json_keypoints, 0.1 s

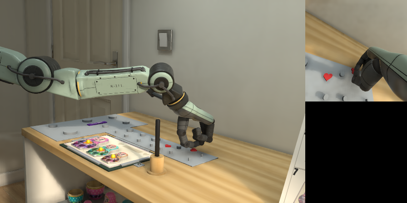R 527 -716 813, 3 -2 -100, 81 -59 3, 0, tips 22 47 128, 25 62 131, 8 52 83, -13 49 74. Camera -414 -1090 1140, 86 48 -18, 49 -87 3
{"arm": {"points": [523.5, -713.4, 932.8, 518.5, -710.1, 812.5, 534.7, -721.8, 813.2], "thumb": [22.0, 47.2, 128.4], "index": [25.1, 62.5, 130.7], "middle": [8.0, 52.4, 83.2], "ring": [-13.4, 49.5, 74.0]}}

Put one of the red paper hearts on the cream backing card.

{"arm": {"points": [524.0, -704.1, 938.5, 517.0, -699.0, 818.3, 535.3, -713.2, 818.8], "thumb": [22.0, 38.2, 128.4], "index": [23.1, 74.5, 130.7], "middle": [8.0, 52.4, 85.7], "ring": [-13.4, 48.5, 79.0]}}
